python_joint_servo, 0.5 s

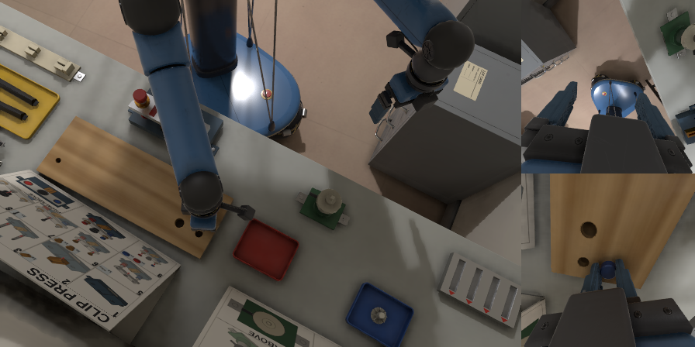R joints 4 32 40 0 -72 110, 595 -251 32, 0 0 -100, -92 40 0, 25. L joints -4 21 90 0 -111 4, 553 187 203, 0 0 -100, 0 -100 0, 94. Torso joints 830. Base. Camera 812 -277 1011, -26 17 -95, 36 93 7
right.servo_j([0.069, 0.565, 0.695, 0.000, -1.259, 1.914])
right.gripper.move(0.025)
left.servo_j([-0.061, 0.365, 1.568, 0.000, -1.934, 0.061])
left.gripper.move(0.094)
torso.move(0.830)
base.move(0.000, 0.000, 0.000)

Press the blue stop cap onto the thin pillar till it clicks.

right.servo_j([0.061, 0.420, 1.062, 0.000, -1.480, 1.922])
right.gripper.move(0.016)
left.servo_j([-0.061, 0.364, 1.572, 0.000, -1.935, 0.061])
